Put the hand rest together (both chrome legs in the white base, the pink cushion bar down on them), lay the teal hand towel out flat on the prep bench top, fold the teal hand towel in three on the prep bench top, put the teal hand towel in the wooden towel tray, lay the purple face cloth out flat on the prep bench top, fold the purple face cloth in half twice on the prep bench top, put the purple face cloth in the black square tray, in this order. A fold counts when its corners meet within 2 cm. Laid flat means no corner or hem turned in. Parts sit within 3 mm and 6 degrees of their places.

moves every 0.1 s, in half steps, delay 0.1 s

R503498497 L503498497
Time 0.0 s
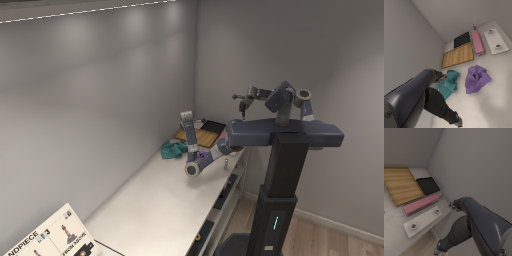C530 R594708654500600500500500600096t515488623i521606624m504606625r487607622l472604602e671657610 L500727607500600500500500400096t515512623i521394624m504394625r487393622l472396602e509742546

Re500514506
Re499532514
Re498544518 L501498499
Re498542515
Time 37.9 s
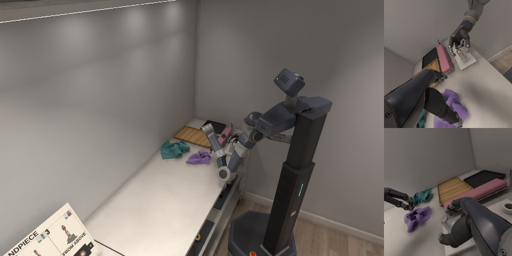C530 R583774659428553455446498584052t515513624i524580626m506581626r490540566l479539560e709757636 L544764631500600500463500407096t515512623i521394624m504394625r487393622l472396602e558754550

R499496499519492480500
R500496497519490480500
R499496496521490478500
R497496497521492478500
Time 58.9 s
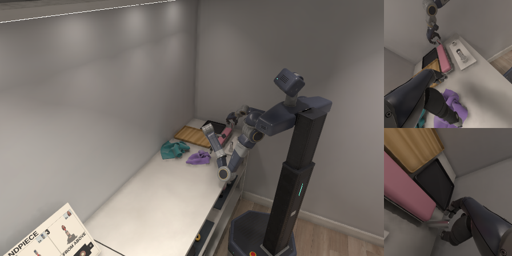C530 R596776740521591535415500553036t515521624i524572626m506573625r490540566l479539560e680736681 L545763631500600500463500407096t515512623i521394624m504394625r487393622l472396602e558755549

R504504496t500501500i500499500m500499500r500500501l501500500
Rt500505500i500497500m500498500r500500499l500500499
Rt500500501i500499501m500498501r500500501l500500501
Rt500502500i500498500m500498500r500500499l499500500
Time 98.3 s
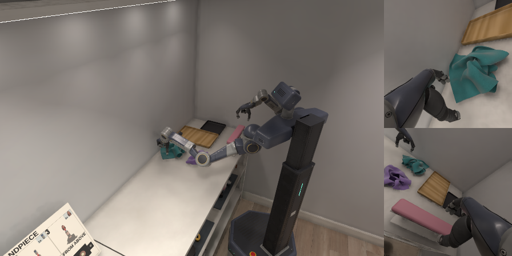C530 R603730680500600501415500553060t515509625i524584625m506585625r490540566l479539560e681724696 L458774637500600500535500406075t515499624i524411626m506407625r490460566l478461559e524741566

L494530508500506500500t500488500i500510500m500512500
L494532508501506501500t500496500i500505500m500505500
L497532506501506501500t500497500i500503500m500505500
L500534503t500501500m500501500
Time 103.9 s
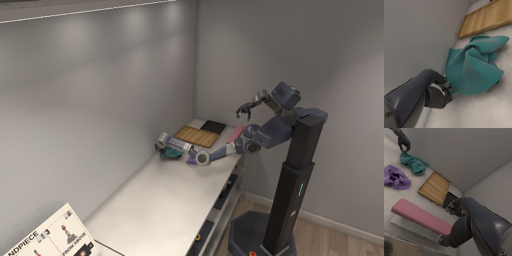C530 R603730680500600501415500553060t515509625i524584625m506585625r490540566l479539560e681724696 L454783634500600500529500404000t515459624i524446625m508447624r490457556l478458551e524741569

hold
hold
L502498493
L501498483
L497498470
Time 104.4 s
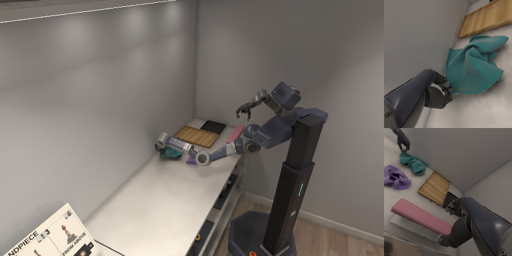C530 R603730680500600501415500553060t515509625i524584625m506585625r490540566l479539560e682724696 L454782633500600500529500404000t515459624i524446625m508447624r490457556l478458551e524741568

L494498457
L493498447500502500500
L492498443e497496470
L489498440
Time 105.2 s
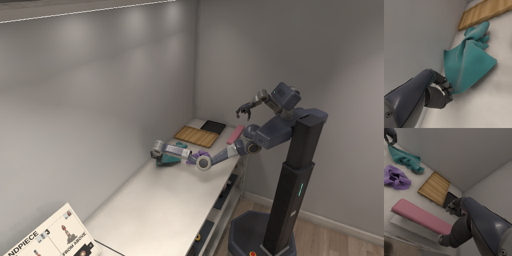C530 R603730680500600501415500553060t515509625i524584625m506585625r490540566l479539560e681724696 L449783610500600500527500404000t515459624i524446625m508447624r490457556l478458551e524741558

L498496438500502500500
L498496438
L500498438
L506498438
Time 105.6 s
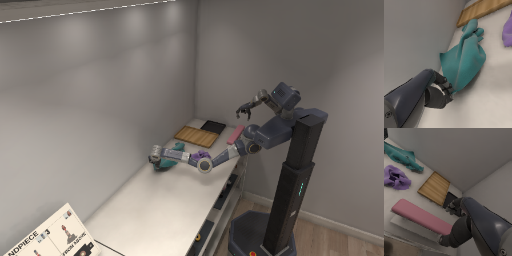C530 R603730680500600501415500553060t515509625i524584625m506585625r490540566l479539560e681724696 L448783596500600500527500404000t515459624i524446625m508447624r490457556l478458551e525741552

L511496441
L513496443500496500500
L513498443500494500500
L514500441500494500500e519508464
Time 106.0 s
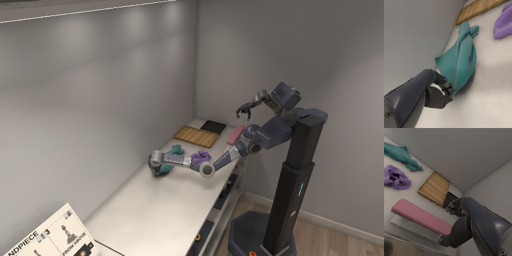C530 R603730680500600501415500553060t515509625i524584625m506585625r490540566l479539560e681724696 L449782583500600500529500404000t515459624i524446625m508447624r490457556l478458551e528743545

L517500439500494500500
L520498439500494500500
L520496442500494500500
L521498443499494499500
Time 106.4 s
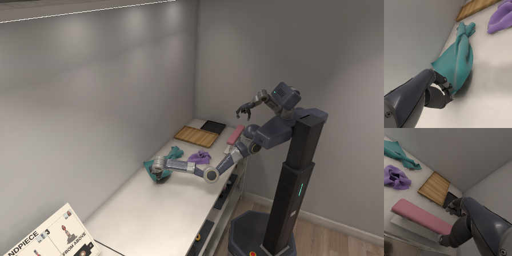C530 R603730680500600501415500553060t515509625i524584625m506585625r490540566l479539560e681724696 L453783570499600500533501406000t515459624i524446625m508447624r490457556l478458551e532746537

L523500445499494499500
L524500443500494500500
L524498443500494500500
L523498445500494500500
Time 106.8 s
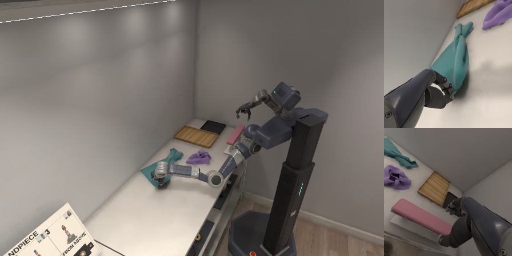C530 R603730680500600501415500553060t515509625i524584625m506585625r490540566l479539560e682724696 L457783557500600500537500407000t515459624i524446625m508447625r490457556l478458551e538749531

L524498446500494500500
L523498445500494500500e523504471
L521496443500494500500
L523494442500494500500
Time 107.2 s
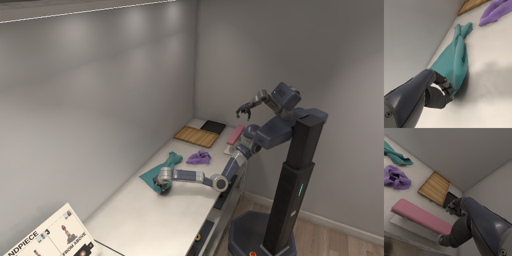C530 R603730680500600501415500553060t515509625i524584625m506585625r490540566l479539560e681724696 L462783545500600500542500409000t515459624i524446625m508447625r490457556l478458551e543750525

L523494442500494500500
L523498447500494500500
L519502456500496500500
L513502470500496500500
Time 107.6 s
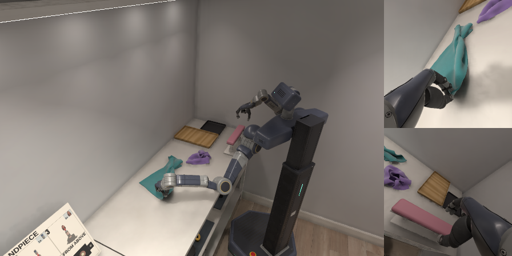C530 R603730680500600501415500553060t515509625i524584625m506585625r490540566l479539560e681724696 L466782533499600500546501411000t515459624i524446625m508447625r490457556l478458551e547751521

L508500482
hold
hold
hold
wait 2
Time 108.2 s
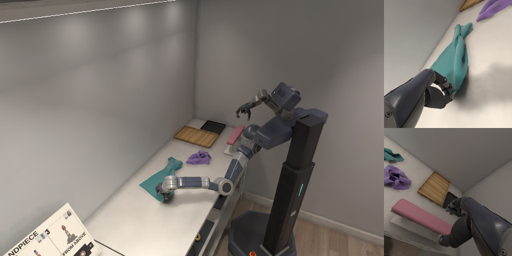C530 R603730680500600501415500553060t515509625i524584625m506585625r490540566l479539560e681724696 L467783530500600500547500412000t515459624i524446625m508447625r490457556l478458551e549751520

L504498502
L504498504 B500501501
L504498507 B499502502
L504498507 B499503502
L505500509500502500500 B499503502
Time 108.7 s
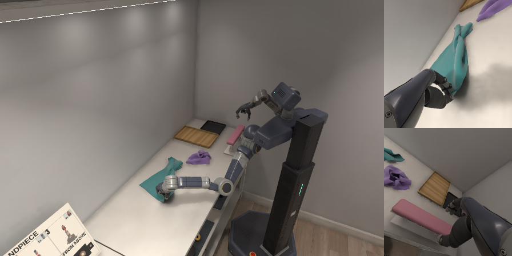C530 R603730679500600500415500553060t515509625i524584625m506585625r490540566l479539560e681724696 L468783530500600500547500412000t515459624i524446625m508447625r490457556l478458551e549752519

L506498513 B499504503
L505496517500502500500 B499505504
L506498519 B499505504
L507500520500502500500 B498505504
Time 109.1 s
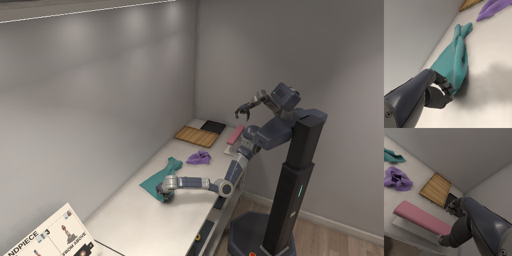C530 R600730678500600501415500552060t515509625i524584625m506585625r490540566l479539560e678724695 L467783530500600500547500412000t515459624i524446625m508447625r490457556l478458551e548753518

L509498522 B498506505
L509496525501502501500 B498507506
L509498527501502499500 B498508507
L510500529501504499500 B497508507
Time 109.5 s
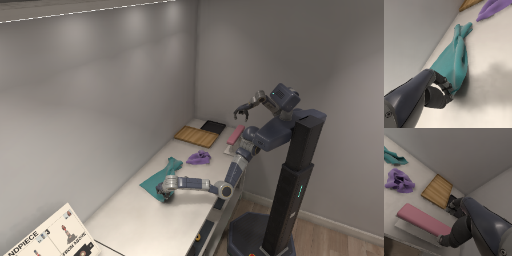C530 R597730675500600501414500551060t515509625i524584625m506585625r490540566l479539560e675724693 L468783530499600500547500412000t515459624i524446625m508447625r490457556l478458551e548755515

L510500529e507506505 B497509507
L511496533500502500500 B498509507
L511496536500504500500 B498510508
L511500539 B497510509
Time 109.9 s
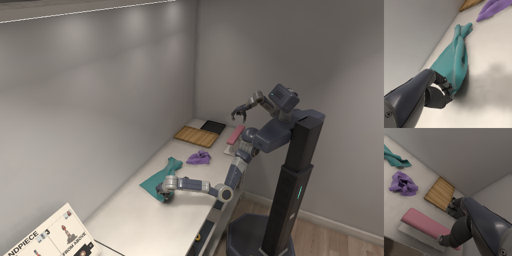C530 R592729670500600501413500549060t515509625i524584625m506585625r490540566l479539560e670724691 L468783530500600500547500412000t515459624i524446625m508447625r490457556l478458551e548757512

L512498537500504500500 B496511509
L514498539501504501500 B496511509
L513498542501504501500 B497512510
L513498545500504500500 B497512510
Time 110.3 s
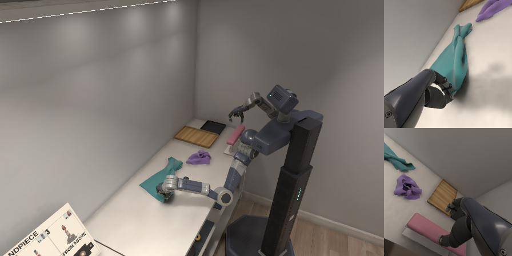C530 R587730665500600501411500546060t515509625i524584625m506585625r490540566l479539560e663724687 L468783530500600500547500412000t515459624i524446625m508447625r490457556l478458551e548760508

L512498546500504500500 B496513510
L513498547500504500500 B496513511
L515498549500504500500 B496514511
L515498549500504500500 B496514511
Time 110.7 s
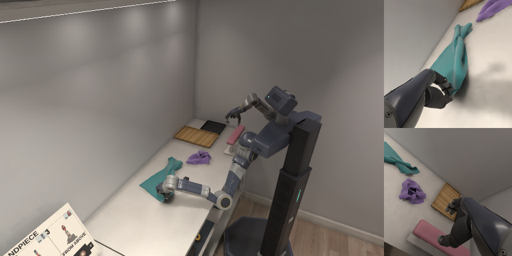C530 R580730659500600501410500543060t515509625i524584625m506585625r490540566l479539560e656724683 L468783530500600500547500412000t515459624i524446625m508447625r490457556l478458551e547763503

L514498552500504500500e502508509 B496514512
L516498553500506500500 B496514513
L516498553503506500500 B495515512
L517498555503504500500 B495515512
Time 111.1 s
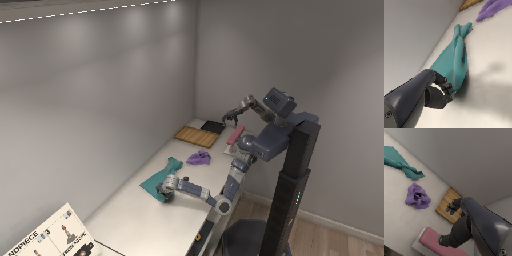C530 R573730651500600501408500540060t515509625i524584625m506585625r490540566l479539560e648724679 L468783530500600500547500412000t515459624i524446625m508447625r490457556l478458551e545765497

L517498555500504500500 B495516513
L516498556500506500500 B495516513
L514500557500506500500 B495516513
L517498558500506500500 B496516513
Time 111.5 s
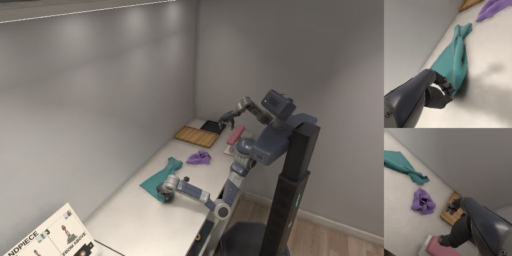C530 R565730642500600501407500537060t515509625i524584625m506585625r490540566l479539560e639724673 L468783530500600500547500412000t515459624i524446625m508447625r490457556l478458551e544767491

L517498558 B496516513
L515498559501504501500e494504511 B495516514
L517498560501506501500 B495516514
L517498558500506500500 B495516513
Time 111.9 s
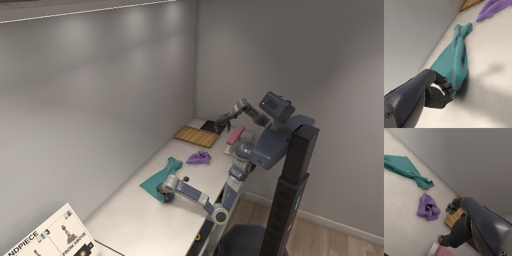C530 R558730633500600501405500533060t515509625i524584625m506585625r490540566l479539560e630724667 L468783530500600500547500412000t515459624i524446625m508447625r490457556l478458551e542769485

L518498559500506500500 B495517513
L517498560500506500500 B495517514
L515498559500504500500 B495516514
L517498558501504501500 B495516514
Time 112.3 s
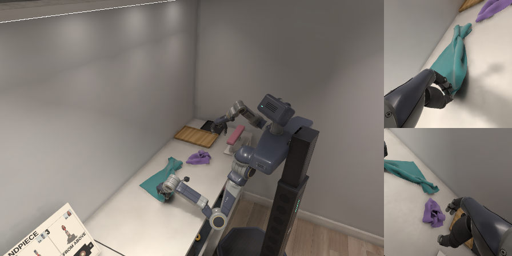C530 R551730623500600501404500529060t515509625i524584625m506585625r490540566l479539560e622724660 L468783530500600500547500412000t515459624i524446625m508447625r490457556l478458551e538769478

L518498559501506501500 B495516513
L518498559500506500500 B495516513
L515500559500506500500e484496512 B495516514
L514500557 B495516514
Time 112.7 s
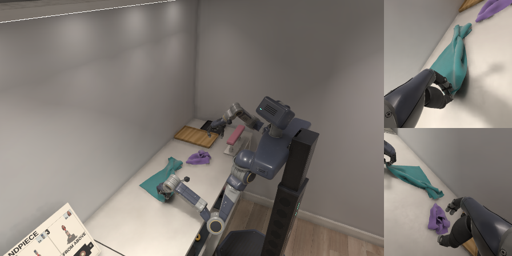C530 R544730614500600501403500525060t515509625i524584625m506585625r490540566l479539560e614724653 L469783530500600500547500412000t515459624i524446625m508447625r490457556l478458551e535770472

L516498556500504500500 B495516513
L518498556501506499500 B496516512
L516498556501506501500 B496516512
L514498555501504501500 B495515513
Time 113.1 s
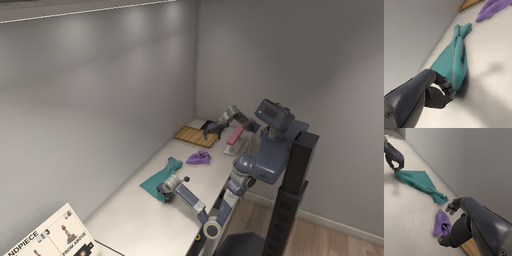C530 R538730604500600501402500521060t515509625i524584625m506585625r490540566l479539560e606724646 L469783530500600500547500412000t515459624i524446625m508447624r490457556l478458551e531769465

L516498553500504500500 B495515513
L516498550500506500500 B496515512
L513498550e478492514 B496514511
L513498550501504501500 B496513511
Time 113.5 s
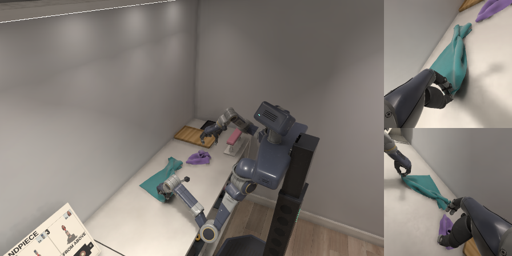C530 R533730594500600501401500517060t515509625i524584625m506585625r490540566l479539560e599724639 L469783530500600500547500412000t515459624i524446625m508447624r490457556l478458551e527769459

L515498549501504501500 B496513511
L513498547500504500500 B496514511
L513500545500504500500 B496513511
L513500542501504501500 B496512511
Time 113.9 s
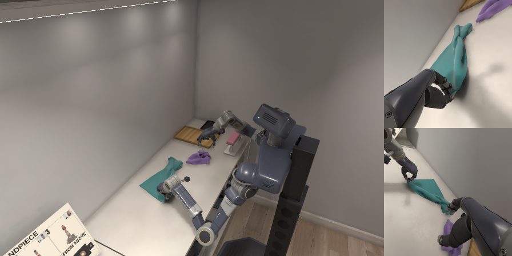C530 R528730585500600500401500513060t515509625i524584625m506585625r490540566l479539560e592724632 L469783530500600500548500412000t515459624i524446625m508447624r490457556l478458551e523767454

L513498542501504501500 B496512510
L512498543500504500500 B497512509
L511498539500504500500 B497511509
L508498536 B497510509
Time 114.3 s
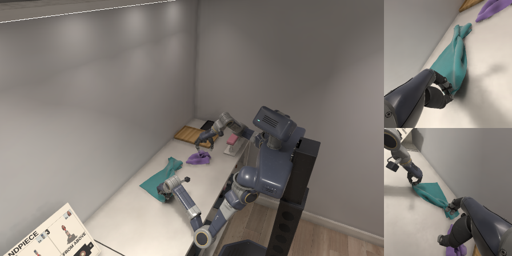C530 R524730577500600501401500510060t515509625i524584625m506585625r490540566l479539560e587724626 L469783530500600500548500412000t515459624i524446625m508447624r490457556l478458551e520767450

L510498534500504500500e482488513 B497509508
L511498533 B497509507
L511498530501502501500 B497509507
L510498529501502501500 B498508507
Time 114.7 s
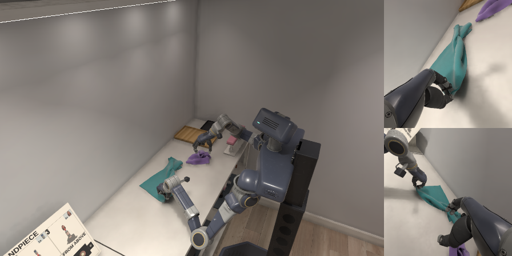C530 R521730571500600501400500508060t515509625i524584625m506585625r490540566l479539560e583724621 L469783530500600500548500412000t515459624i524446625m508447624r490457556l478458551e517764447

L509500527500502500500 B498508506
L506500524500502500500 B498507506
L506498522 B498506505
L507498520500502500500 B498506505
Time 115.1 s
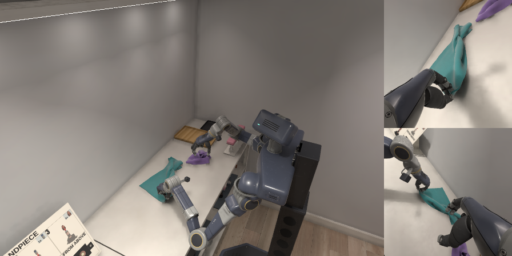C530 R519730565500600501400500506060t515509625i524584625m506585625r490540566l479539560e580724617 L469783530500600500548500412000t515459624i524446625m508447624r490457556l478458551e515764445

L509498519 B499505504
L505498514501502501500 B499504504
L504498513 B499504503
L504498510 B499503502
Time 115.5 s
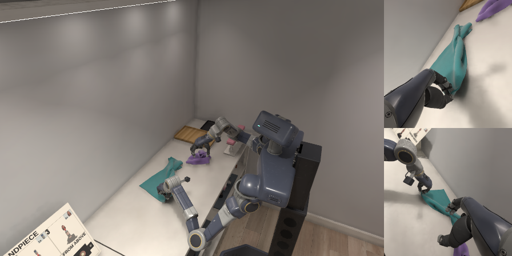C530 R518730562500600501400500504060t515509625i524584625m506585625r490540566l479539560e578724614 L469783530499600500548500412000t515459624i524446625m508447624r490457556l478458551e514763444

L504498507 B499502502
B499502502
L504498504500502500500
hold
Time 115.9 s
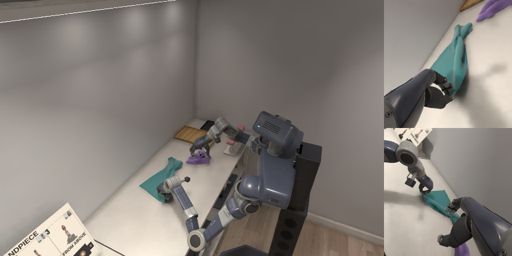C530 R517730560500600500400500504060t515509625i524584625m506585625r490540566l479539560e577724613 L469783529499600500548501412000t515459624i524446625m508447624r490457556l478458551e514763443

hold
hold
hold
hold
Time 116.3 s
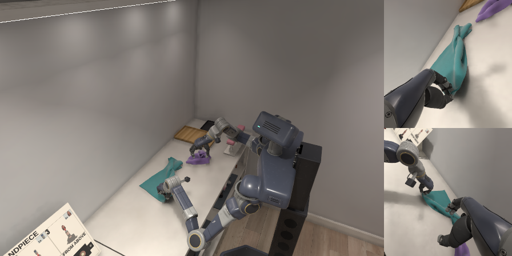C530 R517730560500600500400500504060t515509625i524584625m506585625r490540566l479539560e577724613 L469783530499600500548501412000t515459624i524446625m508447624r490457556l478458551e513763443

R497502500t500504500i500494501m500495501e503496503 L506498497
R489506502m500495501e507490505 L510500496
R477512504t500504500i500494500m500495500e508488506 L516500494
R467518505t500504500m500496500 L523502490
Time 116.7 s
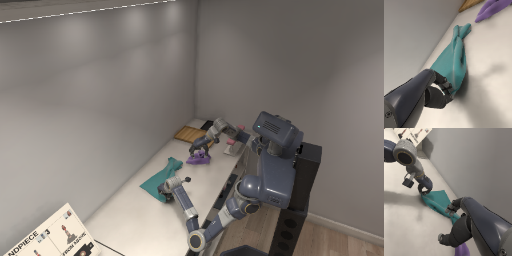C530 R515731560500600500400500504053t515512625i524579626m506580626r490540566l479539560e578723613 L470783529499600500548501412000t515459624i524446625m508447624r490457556l478458551e514763443

R456524508t500504500 L528502486
R447526507t501509499i499495500m500495499r500500499l500500499 L532502485
R446524509t500502500i500500501m500500499r500501500e486506491 L535504485
R447522507i500501500m500501500r500501500 L535504485
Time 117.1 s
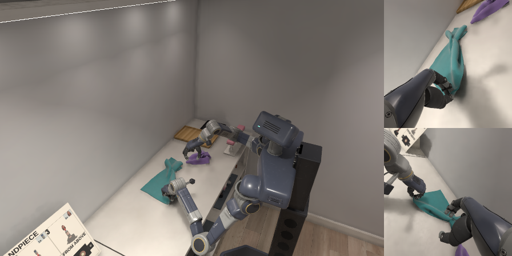C530 R504736562500600500400500504042t515519624i524575625m506575625r490540566l479539560e576724612 L477784526499600500548501412000t515459624i524446625m508447624r490457556l478458551e518766441

R449524506t500497500r500500501 L535502485499502499500
R449528503e477524480 L532502485
R450532502l500500501 L532500485
R452534500 L532500485
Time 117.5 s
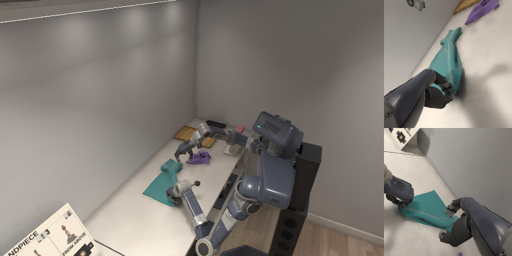C530 R492742564500600500400500504046t515517624i524577625m506577626r490540566l478539559e572726609 L484784523499600500547500412000t515459624i524446625m508447624r490457556l478458551e523770439

R453536496 L530500486
R457538491 L530502486
R458538487501504501500 L532502485
R460538485 L530502486
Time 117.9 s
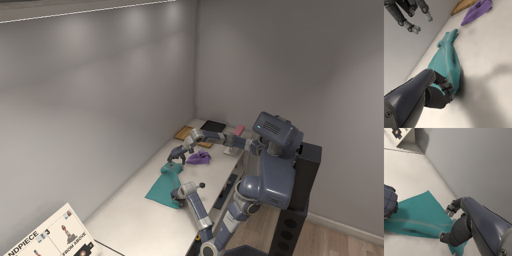C530 R482751563500600500400500504046t515516624i524577625m506578626r490540567l478539560e567729605 L490785520500600500547500412000t515459624i524446625m508447624r490457556l478458551e529773437

R458538484499502501500 L530502486e529510493
R457540482499502501500 L532502487
R460540480501504501500 L530502486
R463540480 L529500484
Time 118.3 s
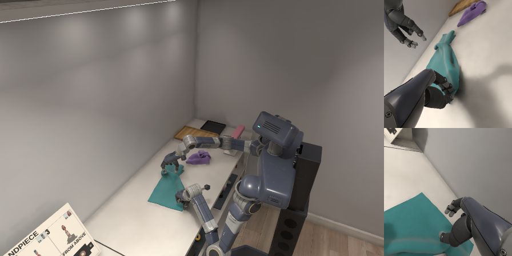C530 R472760559500600500400500506046t515516624i524577625m506578626r490540567l478539560e562732599 L497785517500600500547500412000t515459624i524446625m508447624r490457556l478458551e536776436

R468536483e481504476 L526498484
R472530487499502501500 L523500487
R479520492 L517500492
R489514494 L512498495
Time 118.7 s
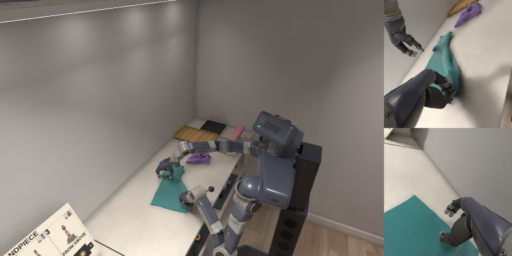C530 R464768556500600500400500508046t515516624i524577625m506578626r490540567l478539560e557733594 L502785514500600500547500412000t515459624i524446625m508447624r490457556l478458551e544779436

hold
hold
hold
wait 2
L503500497
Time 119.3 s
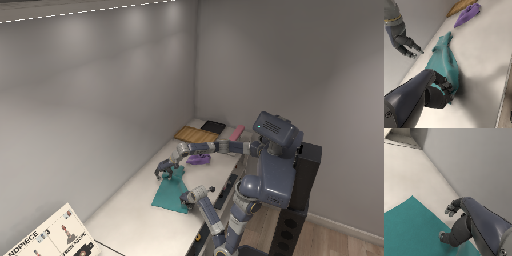C530 R463769555500600500400500508046t515516624i524577625m506578626r490540567l478539560e556733592 L503785513500600500547500412000t515459624i524446625m508447624r490457556l478458551e545779437

hold
L501500499
hold
hold
R500502494500502500500t500501500i500499500m500499500
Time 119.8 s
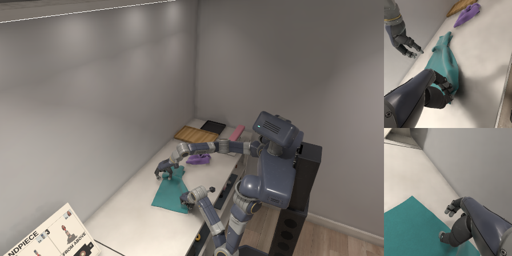C530 R463769555500600500400500508046t515516624i524577625m506578626r490540567l478539560e556734592 L503785513500600500547500412000t515459624i524446625m508447624r490457556l478458551e546779437

R496504487t500504500i500498500m500498499r500500499l501500499
R493510474500504500500t500501500i500499500m500499500l501500500
R489516464500506500500
R487522453501506501500
